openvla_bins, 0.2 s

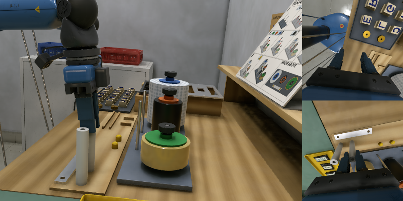R -124 49 579, 6 97 23, 7 -23 97, 21. L -230 -39 1002, -9 97 24, 100 8 5, 52. Base. Camera 303, 8 -97 -24

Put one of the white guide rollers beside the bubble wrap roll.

129 120 127 128 128 128 0 128 128 128 128 128 128 141 128 128 128
